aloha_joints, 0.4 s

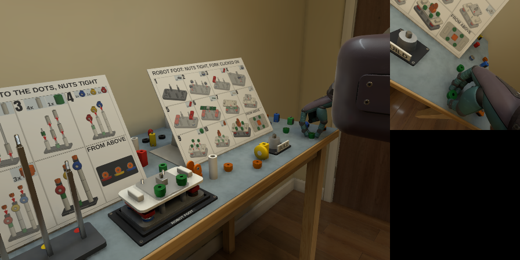R joints 89 85 43 73 -17 21 -70, 414 -448 17, 0 1 -100, 100 0 0, 15, tips 14 30 124, 23 61 125, 6 60 126, -10 43 57, -22 42 51. Torso joints 867. Base. Camera 52 398 329, 71 -63 -31, -68 -73 -6
[1.548, 1.489, 0.753, 1.279, -0.297, 0.365, -1.220, 0.16, 0.014, 0.030, 0.124, 0.023, 0.061, 0.125, 0.006, 0.060, 0.126, -0.010, 0.043, 0.057, -0.022, 0.042, 0.051, 0.867, 0.000, 0.000, 0.000]

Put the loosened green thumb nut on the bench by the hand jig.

[1.547, 1.491, 0.752, 1.278, -0.298, 0.365, -1.221, 0.31, 0.015, 0.023, 0.124, 0.024, 0.070, 0.125, 0.007, 0.071, 0.126, -0.010, 0.041, 0.060, -0.022, 0.041, 0.055, 0.866, 0.000, 0.000, 0.000]
